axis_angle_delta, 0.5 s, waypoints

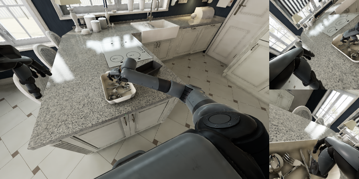R 629 -78 83, 12 9 -99, 81 57 15, 9, tips 17 28 107, 26 64 109, 6 44 75, -13 40 67. L 469 199 319, 0 0 -100, -100 0 0, 96, tips 17 13 122, 29 -106 123, 6 -107 125, -18 -107 121. Camera 122 -29 556, 60 -25 -76, -38 -92 0

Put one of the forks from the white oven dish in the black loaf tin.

right position: -1.1 0.5 -6.0; rotation: -0.19 -0.40 0.90 1.1; gripper: 1.0; thumb: 0.0 -0.1 0.0; index: 0.0 0.1 0.0; middle: 0.0 0.0 0.0; ring: 0.0 0.0 0.0
left position: 0.0 0.0 0.0
